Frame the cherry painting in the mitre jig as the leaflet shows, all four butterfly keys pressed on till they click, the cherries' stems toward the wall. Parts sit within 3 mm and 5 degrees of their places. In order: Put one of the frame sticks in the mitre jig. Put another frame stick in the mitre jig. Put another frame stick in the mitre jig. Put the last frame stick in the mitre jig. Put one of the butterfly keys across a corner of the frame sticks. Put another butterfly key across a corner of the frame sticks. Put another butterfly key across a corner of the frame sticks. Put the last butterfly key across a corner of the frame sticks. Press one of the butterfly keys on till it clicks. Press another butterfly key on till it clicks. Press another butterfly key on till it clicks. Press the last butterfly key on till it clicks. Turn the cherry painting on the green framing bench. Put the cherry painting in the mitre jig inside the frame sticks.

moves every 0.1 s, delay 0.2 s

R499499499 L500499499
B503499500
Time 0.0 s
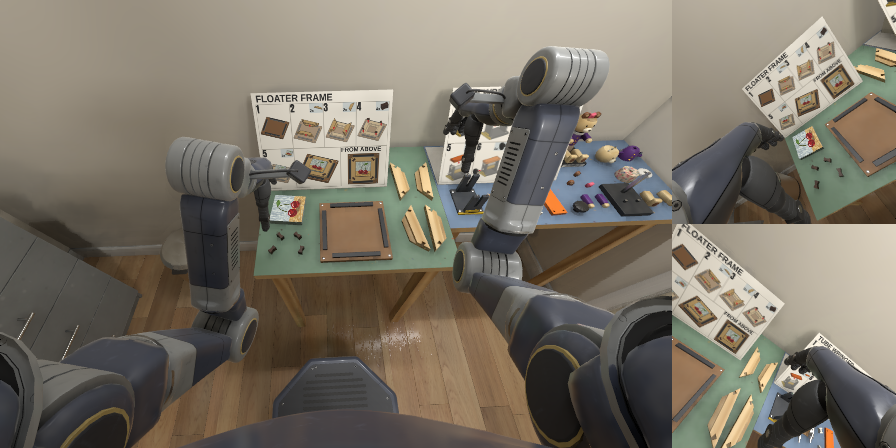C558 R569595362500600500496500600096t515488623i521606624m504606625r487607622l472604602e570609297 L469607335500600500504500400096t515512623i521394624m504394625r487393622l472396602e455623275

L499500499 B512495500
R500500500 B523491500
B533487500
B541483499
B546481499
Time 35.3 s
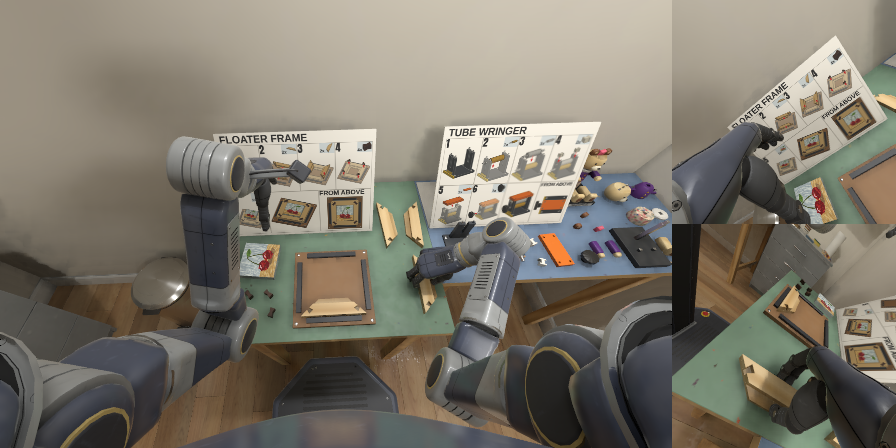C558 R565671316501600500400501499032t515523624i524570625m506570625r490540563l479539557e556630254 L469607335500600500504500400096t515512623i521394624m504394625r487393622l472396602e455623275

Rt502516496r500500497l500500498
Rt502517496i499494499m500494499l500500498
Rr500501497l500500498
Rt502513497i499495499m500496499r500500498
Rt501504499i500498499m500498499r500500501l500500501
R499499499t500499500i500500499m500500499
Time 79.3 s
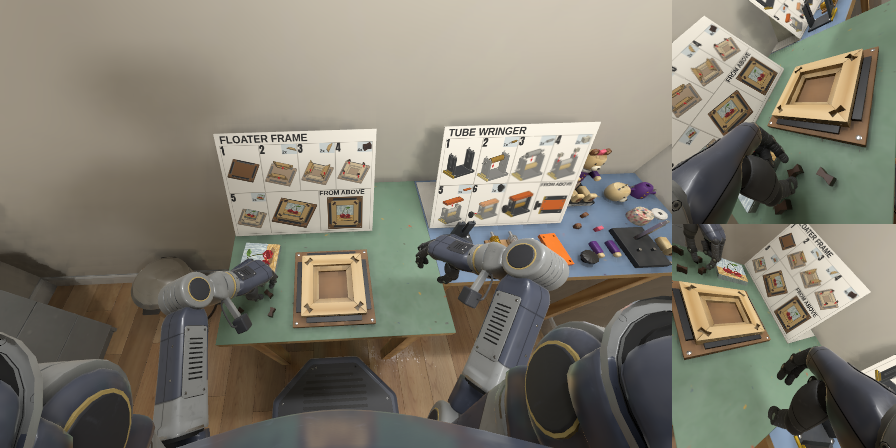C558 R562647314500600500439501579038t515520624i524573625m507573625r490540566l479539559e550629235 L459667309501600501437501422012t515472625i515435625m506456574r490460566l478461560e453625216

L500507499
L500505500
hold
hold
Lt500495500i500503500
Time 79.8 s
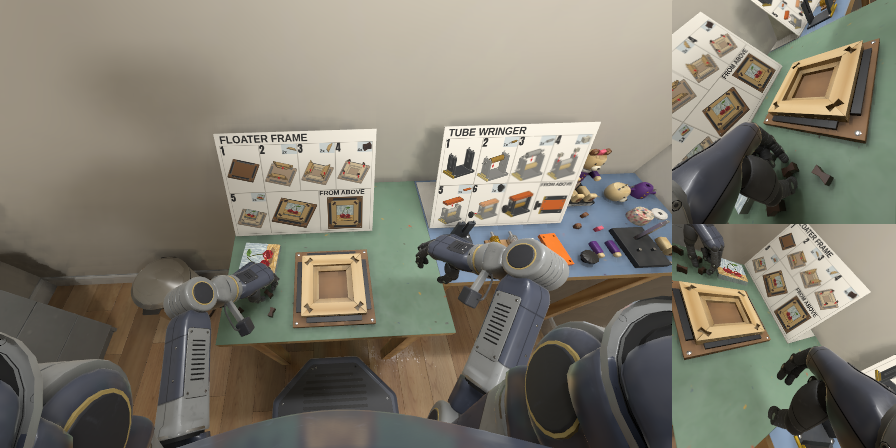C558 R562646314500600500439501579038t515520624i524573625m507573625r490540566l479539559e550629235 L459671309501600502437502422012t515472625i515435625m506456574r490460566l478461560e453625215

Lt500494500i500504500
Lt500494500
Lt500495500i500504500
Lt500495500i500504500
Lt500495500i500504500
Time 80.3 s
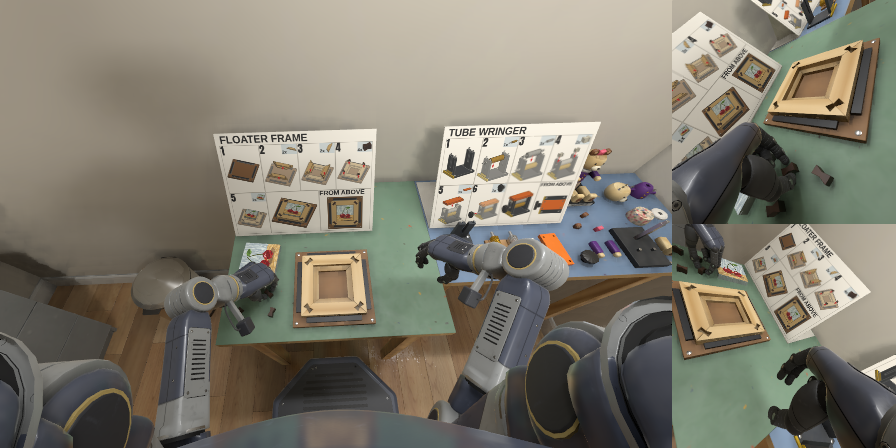C558 R562646314500600500439501579038t515520624i524573625m507573625r490540566l479539559e550629235 L459671309501600502437502422004t515466625i515439625m506456574r490460566l478461560e453625215

Lt500495500i500504500
Li500505500
L500500499t501496499i501504499
Lt501492497i501507497m500500497r500500497l501500497
hold
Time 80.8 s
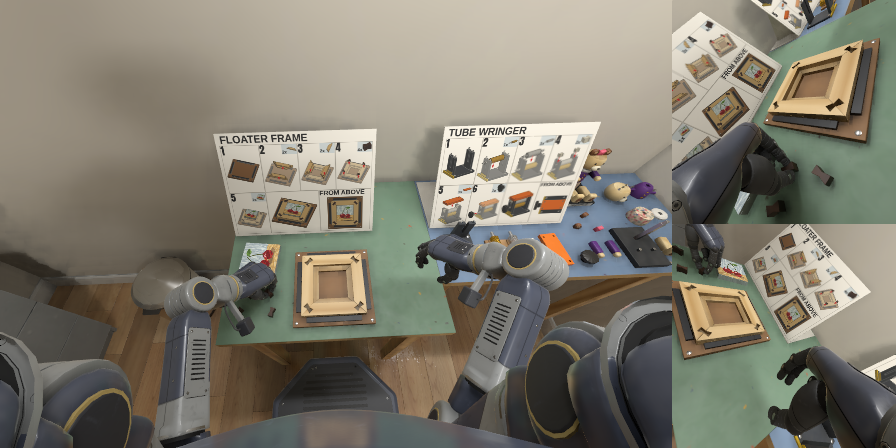C558 R562646314500600500439501579038t515520624i524573625m507573625r490540566l479539559e550629235 L459671309501600502437502422000t515462625i516443626m506456574r490460566l478461560e453625215

Lt501490497i502509498m500500497r500500497
Lm500500497r500500497l501500497
Lm500500497r500500497
hold
Lm500500497r500499497l500499498
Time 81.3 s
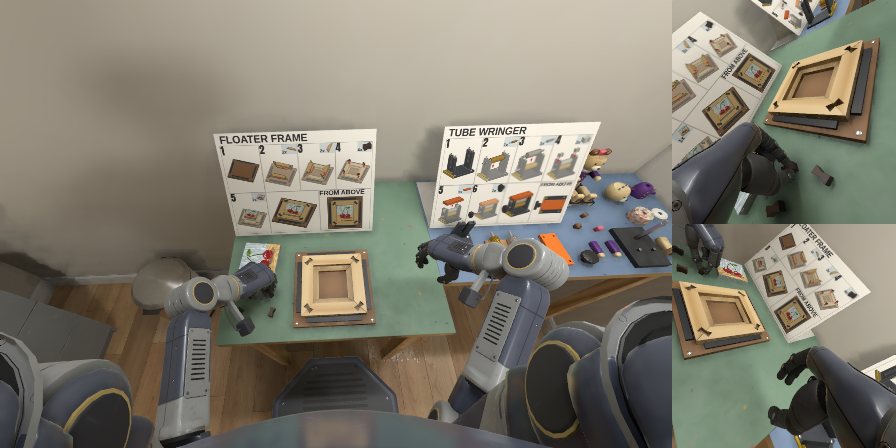C558 R562646314500600500439501579038t515520624i524573625m507573625r490540566l479539559e550629235 L459671309501600502437502422000t515461625i517443626m506456570r490460562l479461556e453625215

hold
L500499499
L500496499m500499498r499499499l500499499
L500491499
L500483499
L502476500501500499500
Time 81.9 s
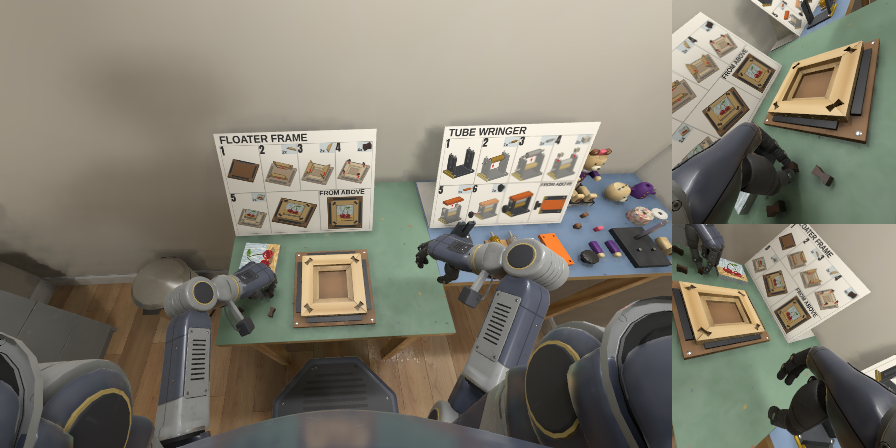C558 R562647314500600500439501579038t515520624i524573625m507573625r490540566l479539559e550629235 L459670309501600502437502422000t515461625i517443626m506456566r490459558l479460553e453625215

L512473503
L524475508
L534481513
L540489515
L542494516
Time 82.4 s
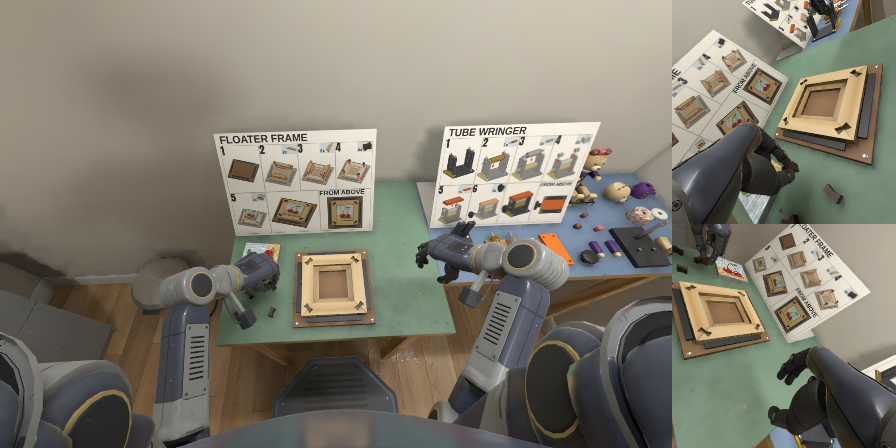C558 R562646314500600500439501579038t515520624i524573625m507573625r490540566l479539559e550629235 L465658311502600503437503422000t515461625i517443626m506455565r490459558l478459553e452626218

L541497516501500500500
L541498517
L541500517501499499500
L542501516
L543501515501500499500
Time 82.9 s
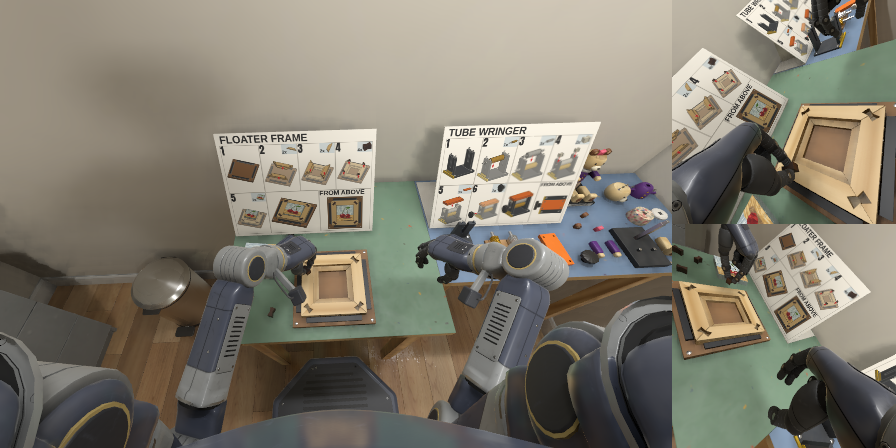C558 R562646314500600500439501579038t515520624i524573625m507573625r490540566l479539559e550629235 L487655320502600503437503422000t515461625i517443626m506455565r490459558l478459553e449629230

L542502515t502491497i500509496r500499499
L539504514
L531508510
L522511505501499499500
L512511501
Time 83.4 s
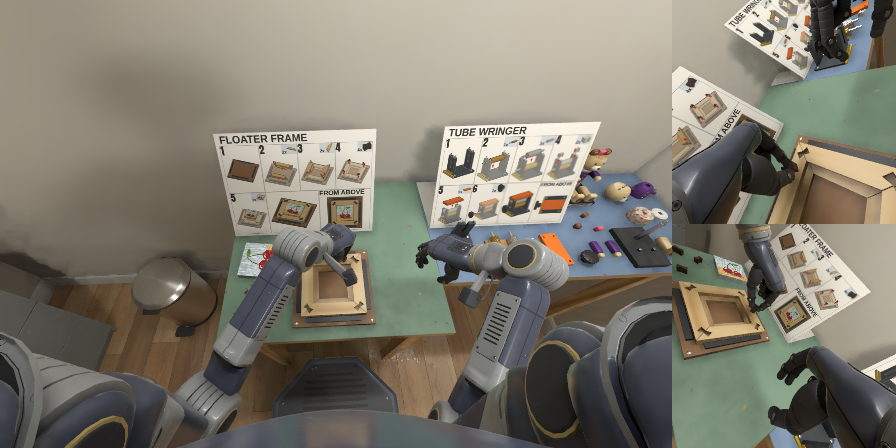C558 R562647313500600500439501579038t515520624i524573625m507573625r490540566l479539559e550629234 L510657329502600503438504422000t515461625i516443626m506455565r490458557l478459553e450630247

L505509499
L502505499
hold
hold
hold
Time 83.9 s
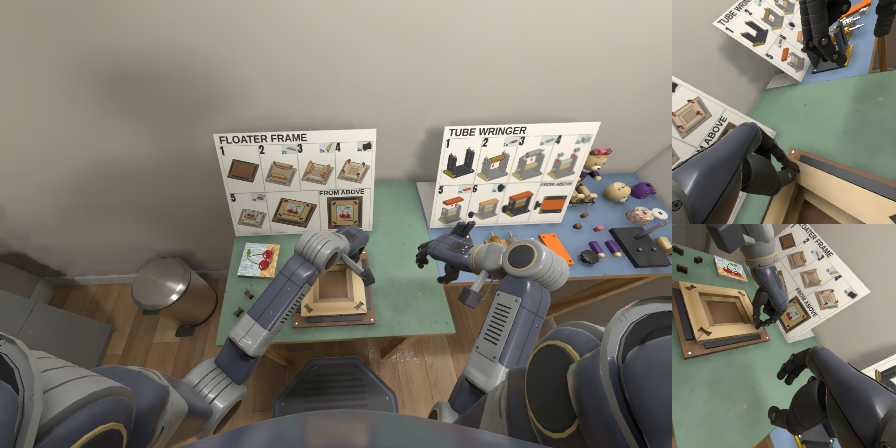C558 R562646313500600500439500579038t515520624i524573625m507573625r490540566l479539559e550629234 L517662331503600504438505421000t515461625i516443626m506455565r490458557l479459552e451630250

hold
hold
L498499499
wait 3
L500501499501503501500
L500502500502505501500
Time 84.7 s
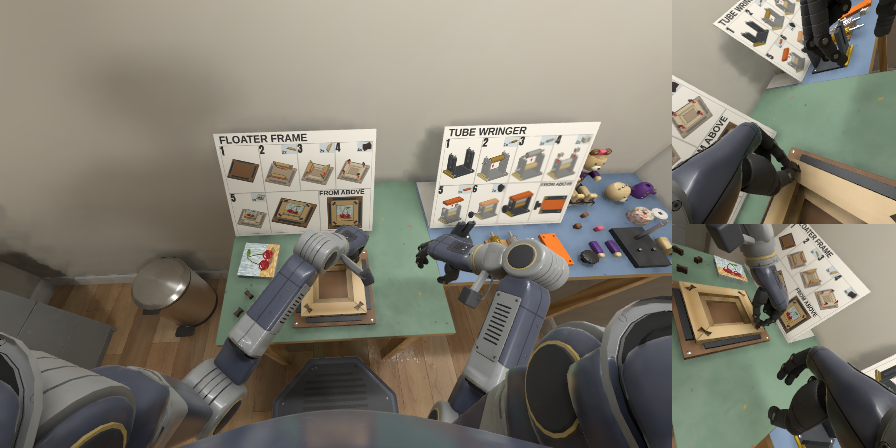C558 R562647313500600500439501579038t515520624i524573625m507573625r490540566l479539559e550629234 L517662331503600504438505421000t515461625i516443626m506455565r490458557l479459552e451630250

L499502500501504501500
L499502499
L500501499
hold
hold
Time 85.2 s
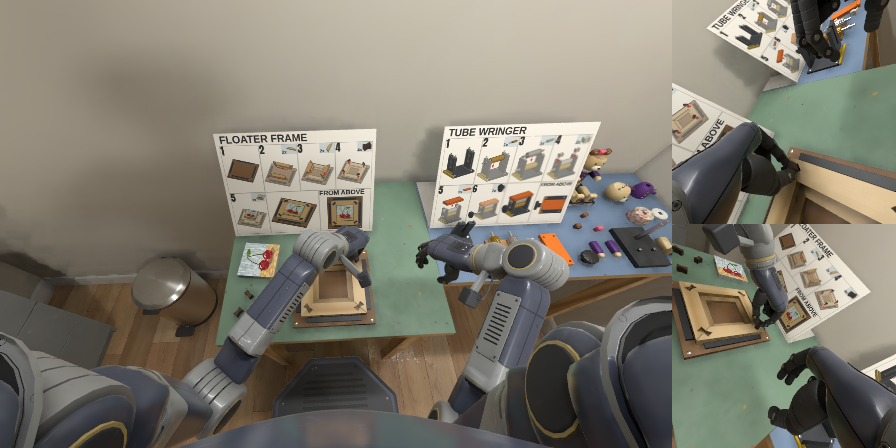C558 R562647313500600500439501579038t515520624i524573625m507573625r490540566l479539559e550629234 L517663331502600505434505425000t515461625i516443626m506455565r490458557l479459552e451630250

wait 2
L500500498
L500501498
L499501499
L499502500
hold
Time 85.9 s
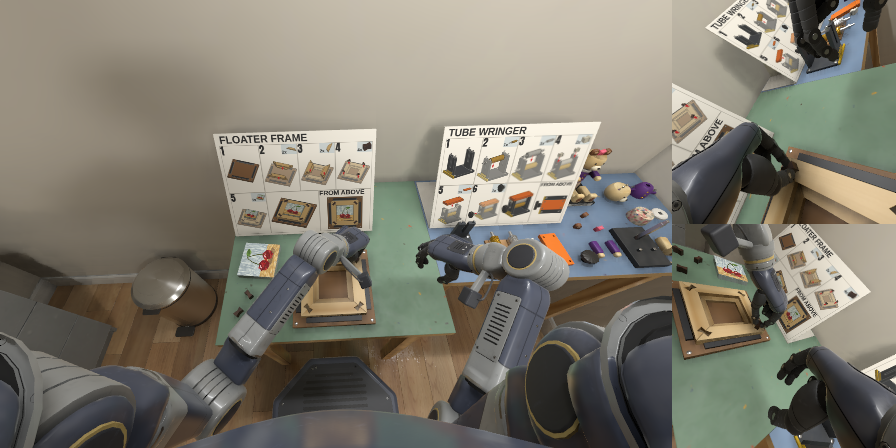C558 R562647313500600500439501579038t515520624i524573625m507573625r490540566l479539559e550629234 L517663331502600505434505425000t515461625i516443626m506455565r490458557l479459552e451630250

L500501499
L500501499
hold
L499502499t501492498
hold
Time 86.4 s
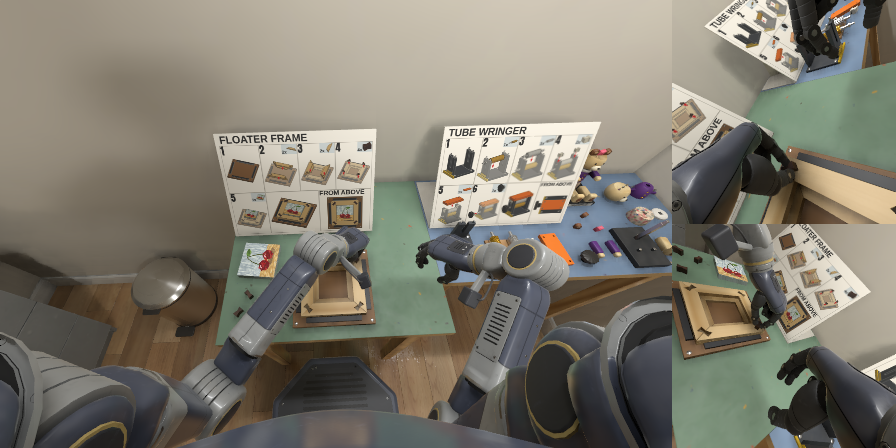C558 R562646313500600500439500579038t515520624i524573625m507573625r490540566l479539559e550629234 L517664331502600505434505425000t515461625i516443625m506455565r490458557l479459552e451630250

L500500499
hold
hold
L499500499
hold
hold
